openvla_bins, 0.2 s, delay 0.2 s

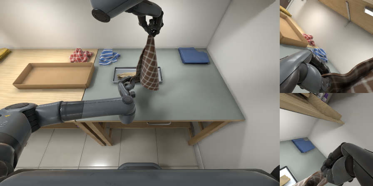R 42 -241 471, 15 47 87, 92 -38 5, 0, tips 15 47 121, 24 53 123, 6 56 125, -14 43 57. L -42 -75 667, 52 -56 64, 84 44 -30, 0, tips 17 -40 122, 24 -58 125, 6 -55 123, -14 -43 57. Base. Head 0 54. Camera 628, 0 -58 -81

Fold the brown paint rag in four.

130 128 128 133 117 109 0 128 128 128 128 128 128 128 128 128 128 128 128 124 125 127 128 139 145 0 128 127 128 128 128 128 128 129 127 128 128 128 128 128 128 128 128
